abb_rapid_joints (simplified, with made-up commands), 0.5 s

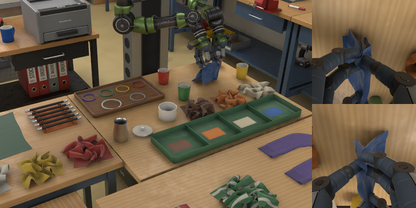R joints -53 -9 111 -32 -73 -125, 353 55 115, 4 7 -100, -100 -2 -4, 0, tips 0 -9 145, 12 4 146, -12 4 147. L joints -18 -28 125 -12 -57 -158, 353 149 114, 4 -5 -100, 100 1 4, 0, tips 0 3 144, 12 -15 144, -12 -9 147. Torso joints 736. Base. Camera 1861 -1159 1003, -73 46 -50, 52 85 1
T_ROB_R: MoveAbsJ [-53.5,-8.7,110.6,-31.9,-73.3,-124.7], v10, fine, tool0;
T_ROB_R: g_MoveTo 0.0;
T_ROB_R: Set_thumb [0.0,-8.5,144.7];
T_ROB_R: Set_index [11.5,3.8,145.8];
T_ROB_R: Set_middle [-11.5,3.7,146.9];
T_ROB_L: MoveAbsJ [-17.9,-27.7,125.0,-12.2,-56.7,-157.7], v10, fine, tool0;
T_ROB_L: g_MoveTo 0.0;
T_ROB_L: Set_thumb [0.0,2.9,143.6];
T_ROB_L: Set_index [11.5,-14.6,144.3];
T_ROB_L: Set_middle [-11.5,-9.3,147.0];
Set_torso [736.0];
Set_base [0.0,0.0,0.0];

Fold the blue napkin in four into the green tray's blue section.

T_ROB_R: MoveAbsJ [-50.2,-3.1,114.9,-33.7,-73.0,-132.5], v200, fine, tool0;
T_ROB_R: g_MoveTo 0.2;
T_ROB_R: Set_thumb [0.0,7.3,136.8];
T_ROB_R: Set_index [11.5,-7.5,140.3];
T_ROB_R: Set_middle [-11.5,-10.6,140.2];
T_ROB_L: MoveAbsJ [-13.1,-21.9,131.2,-13.8,-61.1,-157.4], v200, fine, tool0;
T_ROB_L: Set_thumb [0.0,-9.8,137.2];
T_ROB_L: Set_index [11.5,-9.9,142.8];
T_ROB_L: Set_middle [-11.5,6.8,140.0];
Set_base [-0.1,0.1,0.0];
